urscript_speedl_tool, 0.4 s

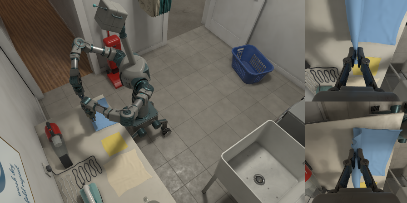R -572 1411 1096, 1 100 1, 87 -1 50, 4. L -450 1411 890, 0 100 0, 86 0 51, 6. Base. Camera 2310, 0 80 60, 100 0 0

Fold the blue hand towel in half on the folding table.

speedl(in_tool([0.003, -0.053, -0.005, 0.00, 0.00, 0.00]), a=5) # right
rq_move(255) # right
speedl(in_tool([0.003, -0.052, -0.005, 0.00, 0.00, 0.00]), a=5) # left
rq_move(238) # left
set_base([-0.001, 0.000, 0.000])
